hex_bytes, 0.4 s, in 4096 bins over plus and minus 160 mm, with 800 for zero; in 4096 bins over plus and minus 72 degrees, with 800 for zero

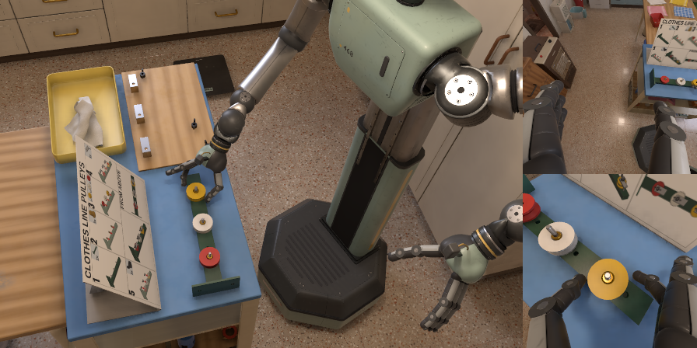R -102 1391 871, -42 75 -52, -83 -8 56, 70, tips 0 -45 145, 23 94 136, 0 42 146, -23 94 136. L 357 964 398, -68 68 -28, -32 7 94, 126, tips 0 76 145, 23 -74 147, 0 -74 147, -23 -74 147. Base. Camera 1431, 6 83 56, 100 -7 0

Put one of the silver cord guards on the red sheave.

97A84065880080080076580080080080081F7E38008008008008247E2800800800800800800000800800800800800800800800800800800800800800800
